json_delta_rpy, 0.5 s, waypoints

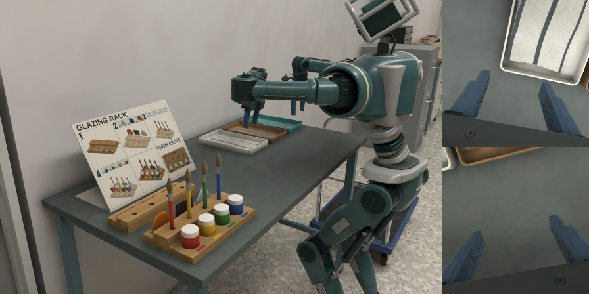R 413 -66 160, 0 0 -100, 18 -98 0, 80. L 472 189 141, 15 2 -99, 18 -98 1, 60. Base. Camera -578 1359 614, 68 -65 -35, -69 -72 -1

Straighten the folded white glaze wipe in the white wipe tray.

{"right": {"position": {"x": 0.0, "y": -0.1, "z": 0.2}, "rotation": {"roll": 0.1, "pitch": -0.2, "yaw": 0.0}}, "left": {"position": {"x": -73.2, "y": 22.2, "z": 13.1}, "rotation": {"roll": -0.8, "pitch": 5.8, "yaw": -0.1}, "grip": 0.67}, "base": {"forward": -0.1, "left": 0.3, "turn_left": 0.0}}
